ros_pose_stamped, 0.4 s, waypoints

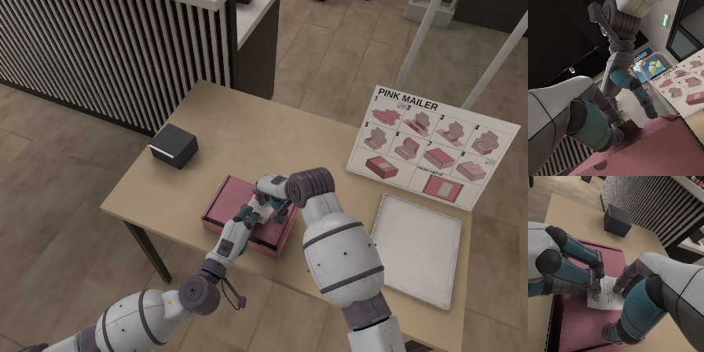R 757 -69 102, -4 -6 -100, 51 85 -7, 61, tips 21 16 153, 30 97 154, 6 99 154. L 704 -32 105, 87 -2 -50, -50 1 -87, 0, tips 22 -50 153, 30 -66 153, 5 -66 155. Base. Camera 290 -219 993, 52 20 -83, 40 -92 3
right_pose: {position: {x: 0.7573, y: -0.0693, z: 0.1016}, orientation: {x: -0.268, y: -0.963, z: 0.032, w: 0.010}}
right_gripper: {position: 0.0614}
right_thumb: {thumb_x: 0.0211, thumb_y: 0.0163, thumb_z: 0.1534}
right_index: {index_x: 0.0300, index_y: 0.0973, index_z: 0.1542}
right_middle: {middle_x: 0.0060, middle_y: 0.0989, middle_z: 0.1543}
left_pose: {position: {x: 0.7043, y: -0.0315, z: 0.1052}, orientation: {x: -0.605, y: 0.620, z: -0.357, w: 0.349}}
left_gripper: {position: 0.0000}
left_thumb: {thumb_x: 0.0217, thumb_y: -0.0496, thumb_z: 0.1526}
left_index: {index_x: 0.0301, index_y: -0.0660, index_z: 0.1535}
left_middle: {middle_x: 0.0054, middle_y: -0.0655, middle_z: 0.1548}
base: {forward: 0.0000, left: 0.0000, turn_left: 0.000}

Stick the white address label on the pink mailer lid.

right_pose: {position: {x: 0.7567, y: -0.0705, z: 0.0948}, orientation: {x: -0.267, y: -0.963, z: 0.042, w: 0.012}}
right_gripper: {position: 0.0639}
right_thumb: {thumb_x: 0.0213, thumb_y: 0.0165, thumb_z: 0.1529}
right_index: {index_x: 0.0299, index_y: 0.1023, index_z: 0.1552}
right_middle: {middle_x: 0.0060, middle_y: 0.0991, middle_z: 0.1546}
left_pose: {position: {x: 0.7054, y: -0.0312, z: 0.1110}, orientation: {x: -0.605, y: 0.620, z: -0.358, w: 0.349}}
left_thumb: {thumb_x: 0.0217, thumb_y: -0.0486, thumb_z: 0.1526}
left_index: {index_x: 0.0303, index_y: -0.0669, index_z: 0.1535}
left_middle: {middle_x: 0.0053, middle_y: -0.0677, middle_z: 0.1551}
